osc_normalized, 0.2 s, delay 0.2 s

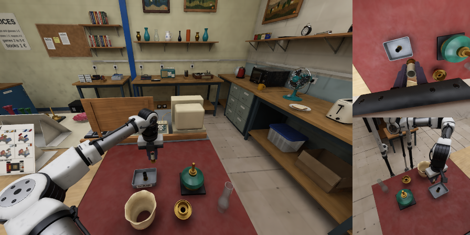R 723 55 1021, 0 0 -100, 0 -100 0, 20. Base. Camera 260 -10 1496, 87 -10 -49, -11 -99 0

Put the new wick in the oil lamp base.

[-0.034, -0.207, 0.013, 0.000, 0.000, 0.000, 0.69, 0.000, 0.000, 0.000]
